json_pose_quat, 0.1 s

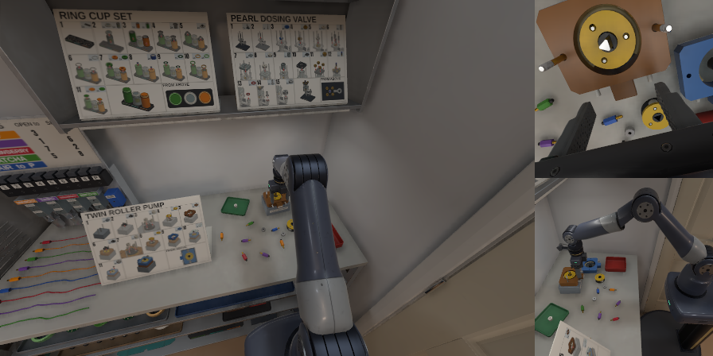R 649 -60 120, -1 0 -100, 10 -100 0, 70. Base. Camera 26 136 774, 77 -16 -62, -20 -98 0
{"arm": {"position": [0.649, -0.060, 0.120], "rotation": [0.002, 0.999, 0.048, -0.005], "gripper": 0.070}, "base": [0.000, 0.000, 0.000]}

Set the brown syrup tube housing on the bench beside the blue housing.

{"arm": {"position": [0.649, -0.060, 0.118], "rotation": [-0.002, 0.999, 0.048, -0.004], "gripper": 0.038}}
